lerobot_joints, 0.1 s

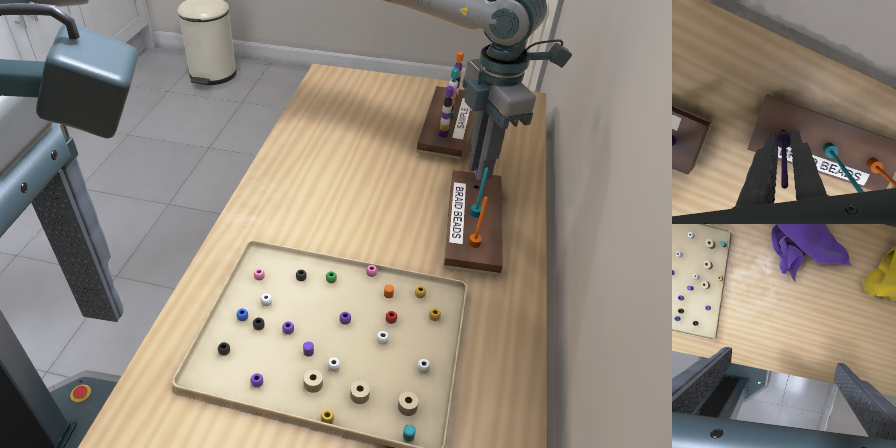R joints 120 57 -89 115 -64 106 -118, 479 -312 369, 0 0 -100, 0 -100 0, 128. L joints 84 36 -89 58 -92 85 -130, 762 362 66, 0 -1 -100, 47 -88 0, 16. Torso joints 755. Base. Camera 669 -450 655, -13 72 -68, 98 18 0
{"right_j1.pos": 119.7, "right_j2.pos": 56.6, "right_j3.pos": -88.6, "right_j4.pos": 114.6, "right_j5.pos": -63.6, "right_j6.pos": 106.3, "right_j7.pos": -118.0, "right_grip.pos": 100, "left_j1.pos": 84.5, "left_j2.pos": 35.7, "left_j3.pos": -89.2, "left_j4.pos": 58.2, "left_j5.pos": -92.2, "left_j6.pos": 85.4, "left_j7.pos": -129.7, "left_grip.pos": 13, "t1.pos": 755.0, "forward.pos": 0.0, "left.pos": 0.0, "turn_left.pos": 0.0}

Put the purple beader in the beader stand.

{"right_j1.pos": 119.7, "right_j2.pos": 56.6, "right_j3.pos": -88.6, "right_j4.pos": 114.6, "right_j5.pos": -63.6, "right_j6.pos": 106.3, "right_j7.pos": -118.0, "right_grip.pos": 100, "left_j1.pos": 83.0, "left_j2.pos": 35.7, "left_j3.pos": -89.3, "left_j4.pos": 58.2, "left_j5.pos": -92.6, "left_j6.pos": 83.9, "left_j7.pos": -129.7, "left_grip.pos": 0, "t1.pos": 755.0, "forward.pos": -0.1, "left.pos": 0.0, "turn_left.pos": 0.0}
